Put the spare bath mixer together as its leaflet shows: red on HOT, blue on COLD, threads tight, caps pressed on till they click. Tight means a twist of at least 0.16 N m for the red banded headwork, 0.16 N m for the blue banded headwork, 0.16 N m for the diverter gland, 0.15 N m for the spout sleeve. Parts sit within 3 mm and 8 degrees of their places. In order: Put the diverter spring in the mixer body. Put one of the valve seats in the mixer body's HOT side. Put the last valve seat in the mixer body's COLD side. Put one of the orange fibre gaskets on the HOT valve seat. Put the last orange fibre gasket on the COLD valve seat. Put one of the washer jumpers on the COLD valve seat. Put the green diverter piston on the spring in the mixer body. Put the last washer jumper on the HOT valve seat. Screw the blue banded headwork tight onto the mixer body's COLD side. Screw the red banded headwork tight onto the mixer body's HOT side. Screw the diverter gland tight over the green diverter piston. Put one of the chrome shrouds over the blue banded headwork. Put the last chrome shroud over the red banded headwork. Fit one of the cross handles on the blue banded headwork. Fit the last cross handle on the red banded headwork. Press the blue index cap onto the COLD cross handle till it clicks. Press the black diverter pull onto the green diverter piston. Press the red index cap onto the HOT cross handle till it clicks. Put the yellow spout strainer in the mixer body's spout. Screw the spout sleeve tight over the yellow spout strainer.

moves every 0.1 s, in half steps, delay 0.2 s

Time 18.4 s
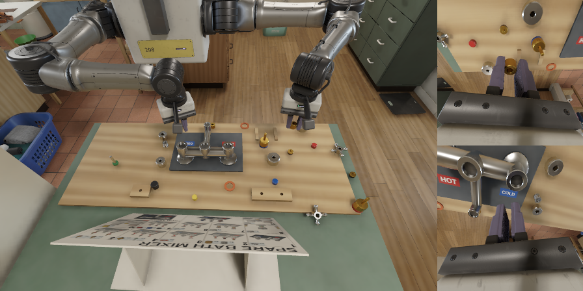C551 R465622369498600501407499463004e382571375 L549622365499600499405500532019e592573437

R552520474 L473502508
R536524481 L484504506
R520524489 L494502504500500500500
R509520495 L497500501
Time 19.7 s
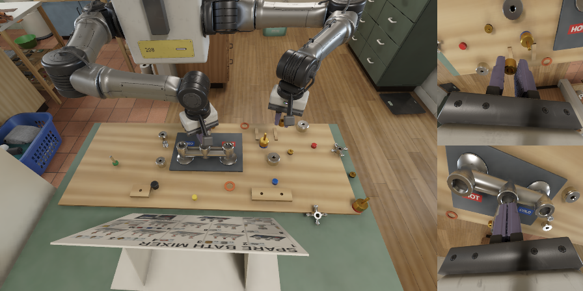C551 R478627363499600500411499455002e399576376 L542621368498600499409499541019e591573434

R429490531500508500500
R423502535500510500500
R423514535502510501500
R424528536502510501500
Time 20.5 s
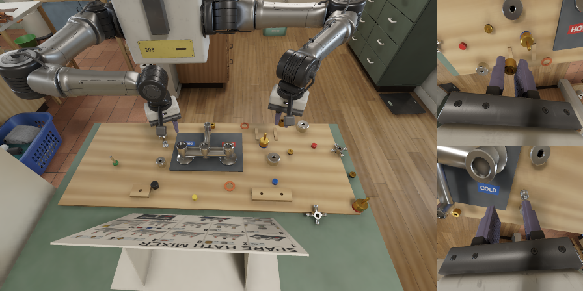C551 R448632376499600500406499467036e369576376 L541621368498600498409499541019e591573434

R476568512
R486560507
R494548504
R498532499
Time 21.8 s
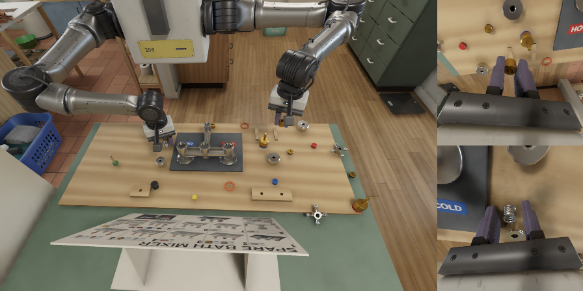C551 R441653379499600500405499468036e362589378 L541621368498600499409499541019e591573434

hold
R500500500500500500495
hold
R500500500500500500495
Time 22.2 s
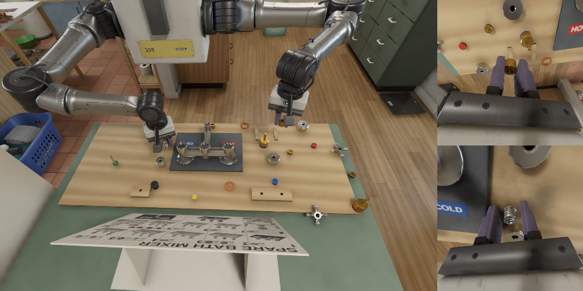C551 R441653379499600500405499468027e362590378 L541621368498600499409499541019e591573434

hold
R500500500500500500495
hold
R500500500500500500495
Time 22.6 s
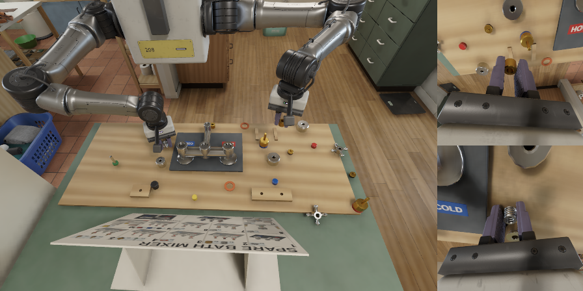C551 R441653379499600500405499468019e362590378 L541621368498600499409499541019e591573434

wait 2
R500494500
R501486498
R501474498e501478498
R501466498
R501470498
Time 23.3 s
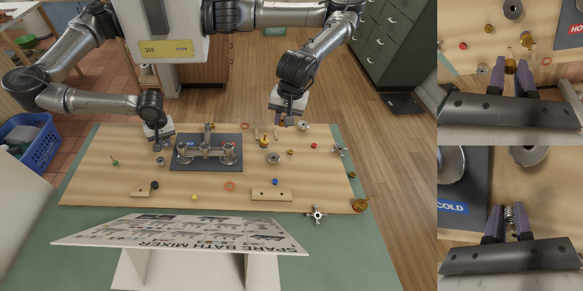C551 R441652379499600500405499468018e362589378 L542621368498600499409499541019e591573434

R500482500
R499490502
hold
hold
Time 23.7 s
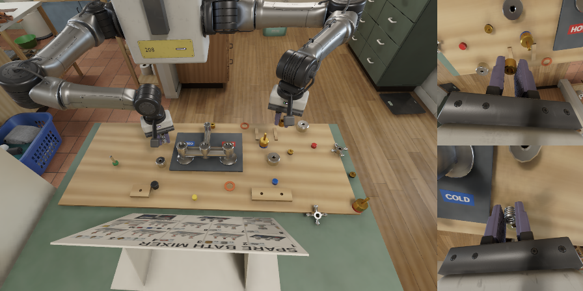C551 R441646379499600500405499468018e361584377 L541621368498600499409499541019e591572434

hold
R501494498
R501486498
R503474499
R505464498
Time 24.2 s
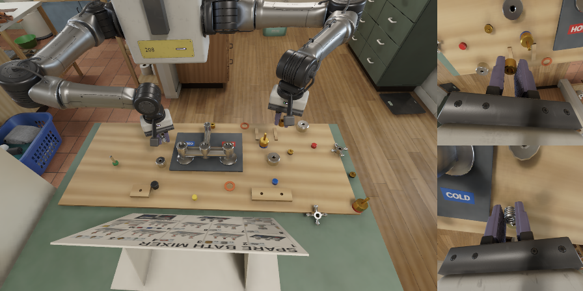C551 R441645379499600500405499468018e361584377 L542621368498600499409499541019e591572434

R513456495
R520452493
R531452489
R537454483
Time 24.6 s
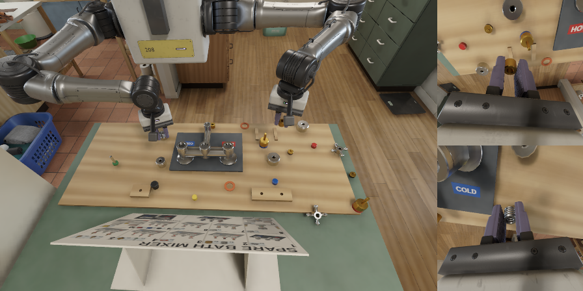C551 R442638378499600500405499468018e362580377 L541622368498600499409499541019e591572434

R543460481
R550466480
R555476477
R556482476
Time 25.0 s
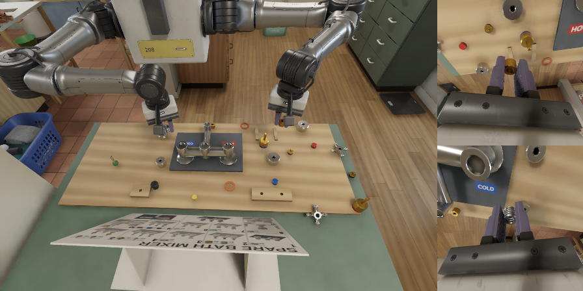C551 R450628375499600500405499468018e369575376 L541621368498600499409499541019e591572434

R558486475
R560492475
R560500475
R558508475
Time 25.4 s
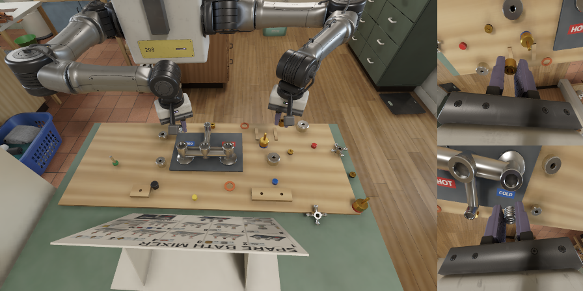C551 R462624370499600500405499468018e381573375 L541621368498600499409499541019e591572434

R551514476
R543520479
R532524485
R522526490
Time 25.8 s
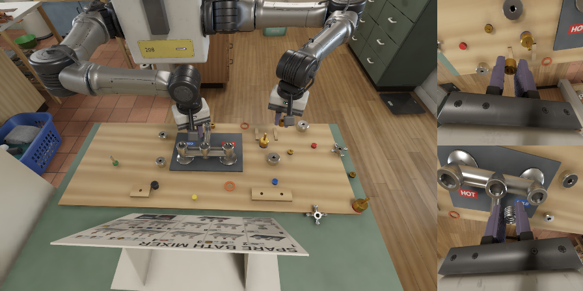C551 R475625364499600500405499468018e395575375 L542621368498600499409499541019e591572434

R511520494
R505514498
R502508501
hold
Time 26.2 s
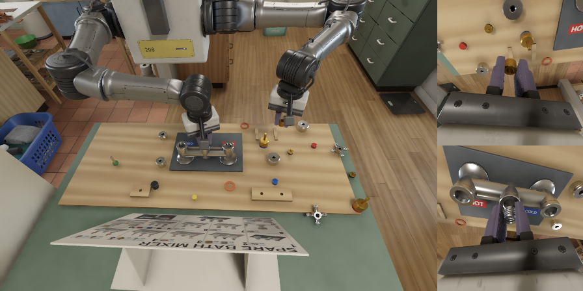C551 R480630362499600500405499468018e400578376 L542621368498600499409499541019e591572434

hold
hold
R498502499
R498506499
R498510499
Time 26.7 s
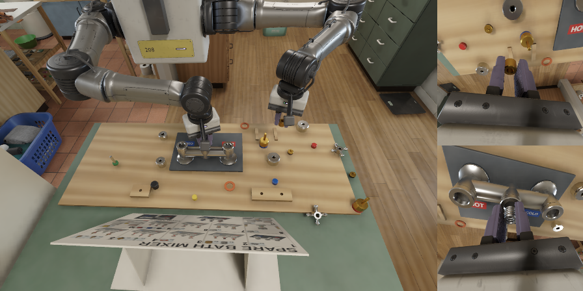C551 R480631362499600500405499468018e401578376 L541621368498600499409499541019e591572434

R498510499
R500510500
R500510500
R500508500
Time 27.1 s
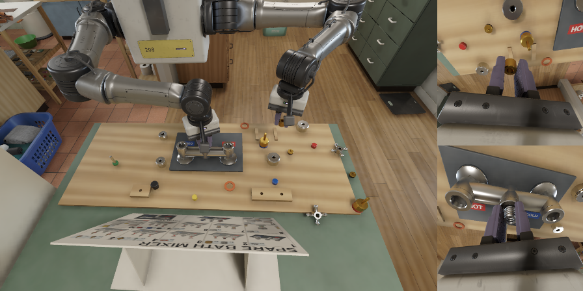C551 R480633362499600500405499468018e400579376 L542621368498600499409499541019e591572434

R500506500
hold
hold
hold
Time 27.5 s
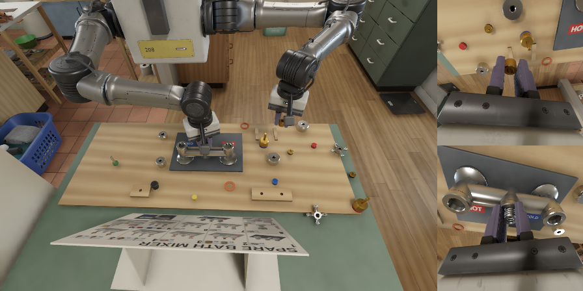C551 R480634362499600500405499468018e400580376 L542621368498600499409499541019e591572434

R502500501500500500518
hold
hold
hold
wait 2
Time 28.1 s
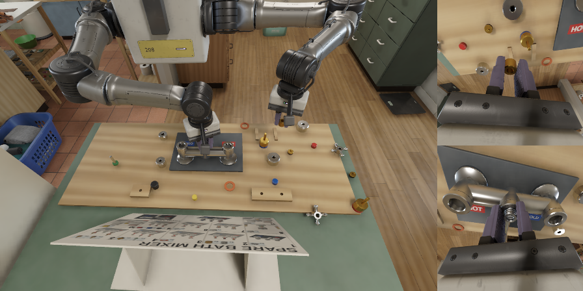C551 R480635362499600500405499468026e401580376 L542621368498600499409499541019e591572434

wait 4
R500496500
R500490500
R500478500
R499468502
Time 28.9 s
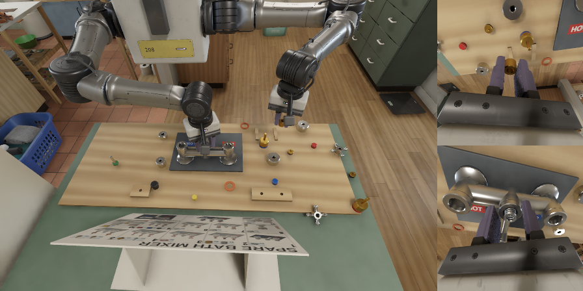C551 R480634362499600500405499468036e401580376 L542621368498600499409499541019e591572434

R497464501
R498470499
R500480500
R500490500
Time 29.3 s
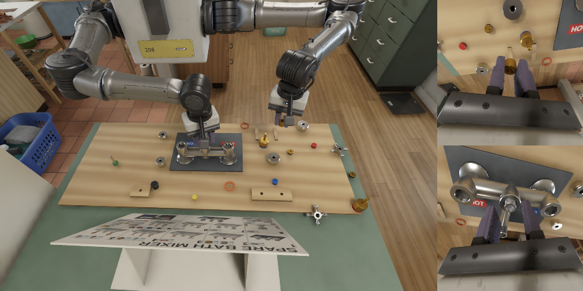C551 R480628362499600500405499468036e400577376 L542621368498600499409499541019e591572434

hold
hold
hold
R501498509
R502496522
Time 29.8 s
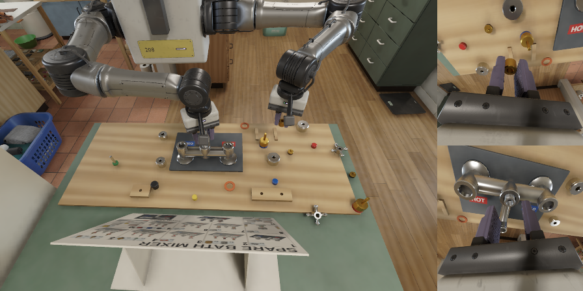C551 R480625362499600500405499468036e400575376 L541621368498600499409499541019e591572434

R504494538
R505494550500502500500
R506494563500506500500e504486502
R509494573502510501500e506484502
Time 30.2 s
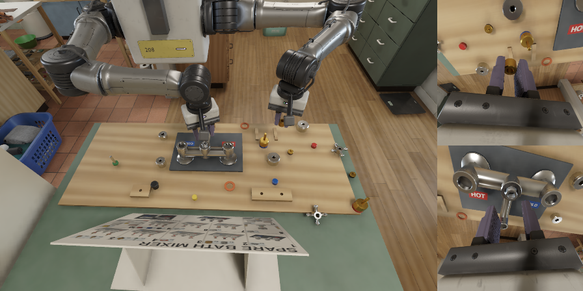C551 R480625366499600500405499468036e400575376 L541621368498600499409499541019e591572434

R510500580502514501500 L494498498
R510510580501518498500 L486498496
R510526574500518500500 L476498494
R508540564500516500500 L468498493500502500500
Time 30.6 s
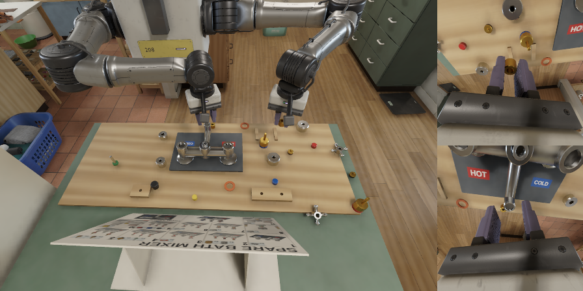C551 R482624382499600500403499475036e401572376 L541621367498600499409499541019e591572434

R508556553500512500500 L461498490500504500500
R507568540502508501500 L453498487500506500500e481480462
R504574528 L447500487500508500500
R501572518 L443502485500510500500
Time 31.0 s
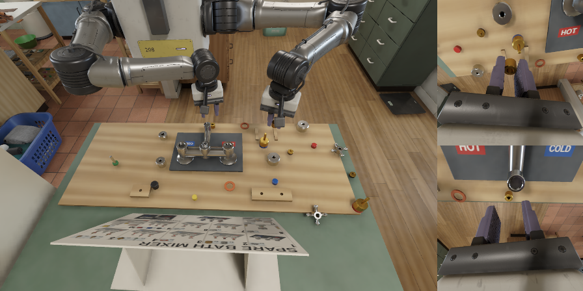C551 R484632396499600500401499486036e405576377 L535621366499600499409499542019e589571429

R501562509 L442504484499510502500
R501552503 L443504487499510502500
R502534501 L443506487500508500500
R502520501 L443508487500508500500
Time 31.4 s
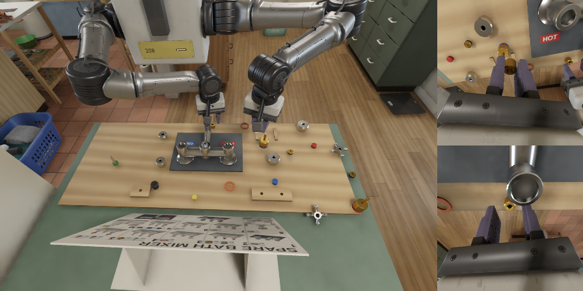C551 R485647400498600500401499488036e408585377 L522622363498600499412499548019e583567419

R500510500 L444512488500508500500e465486453
L447514487500508500500e465488455
L451516488500506500500e465494459
L454518490
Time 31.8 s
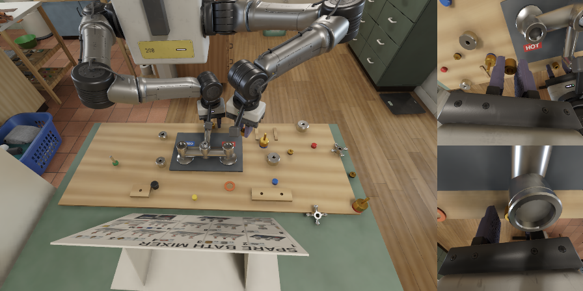C551 R485652400499600500401499488036e409587378 L510623360498600499415499553019e576564408

R499504502503500499500 L466518492
L477520497
L489518500
L496514500
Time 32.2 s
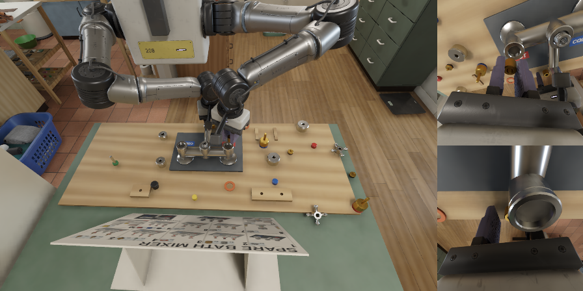C551 R485652400499600499401499488036e409588378 L500627358499600499417499556019e569564400

hold
L499502502
hold
hold
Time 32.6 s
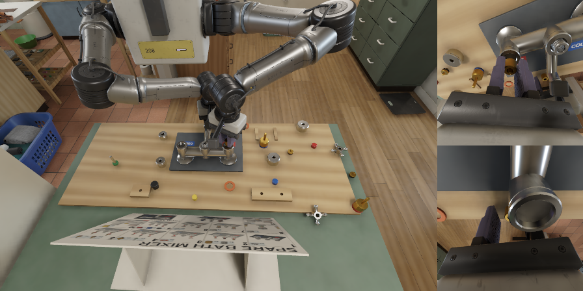C551 R485652400499600499401499488036e409588378 L499630357498600499417499556019e568565399

hold
hold
hold
L499500502
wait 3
R499500502 L500504500
R498496504 L501508498
R497496507 L501510498
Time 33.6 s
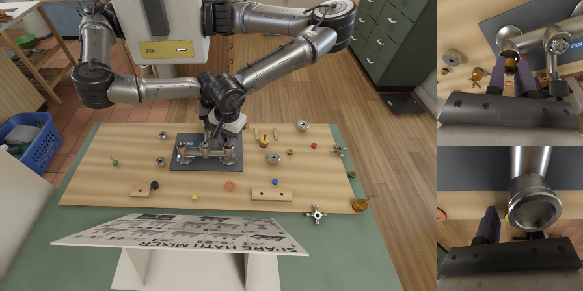C551 R485652400499600499401499488036e408588378 L499630358498600499417499556019e568565399

R497498507 L501512498
R499500508 L500512500
R498502510 L500512500
R499504508 L500512500
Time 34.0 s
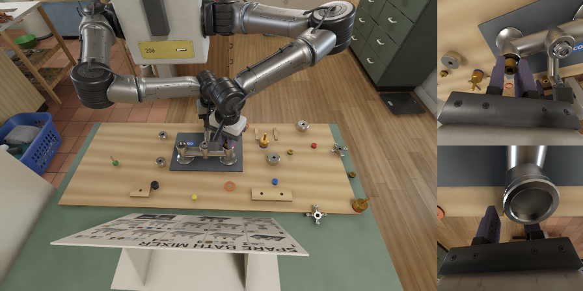C551 R485652402499600500401499488036e408588378 L499633357498600499417499556019e568566398

R501506503 L500510500
L500506500
R500504500 L502504501
hold
